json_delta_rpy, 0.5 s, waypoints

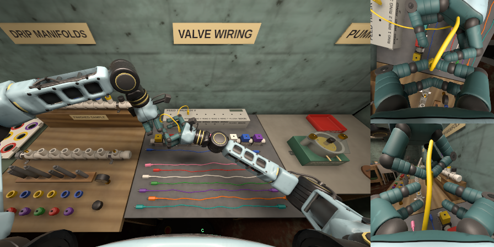R 447 90 208, 27 96 8, 96 -27 -4, 35, tips 19 -26 110, 19 26 110, -19 25 110, -19 -25 110. L 441 108 220, 6 -21 -98, -97 -25 0, 6, tips 19 11 107, 19 -11 108, -19 -4 106, -19 5 106. Base. Head 0 49. Camera 132 1 592, 66 0 -75, 0 -100 0

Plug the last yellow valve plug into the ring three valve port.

{"right": {"position": {"x": -1.8, "y": -89.6, "z": 27.3}, "rotation": {"roll": -8.5, "pitch": 2.3, "yaw": 0.3}, "thumb": {"thumb_x": 0.0, "thumb_y": -0.4, "thumb_z": -0.3}, "index": {"index_x": 0.0, "index_y": 0.3, "index_z": -0.2}, "middle": {"middle_x": 0.0, "middle_y": 0.3, "middle_z": 0.1}, "ring": {"ring_x": 0.0, "ring_y": -0.3, "ring_z": 0.1}}, "left": {"position": {"x": 31.6, "y": 4.1, "z": 4.1}, "rotation": {"roll": -0.6, "pitch": -0.1, "yaw": 9.9}, "grip": 0.00, "thumb": {"thumb_x": 0.0, "thumb_y": -15.8, "thumb_z": -14.8}, "index": {"index_x": 0.0, "index_y": 22.5, "index_z": -25.2}, "middle": {"middle_x": 0.0, "middle_y": 19.8, "middle_z": -21.9}, "ring": {"ring_x": 0.0, "ring_y": -20.0, "ring_z": -22.1}}, "base": {"forward": 0.0, "left": -0.1, "turn_left": 0.0}}
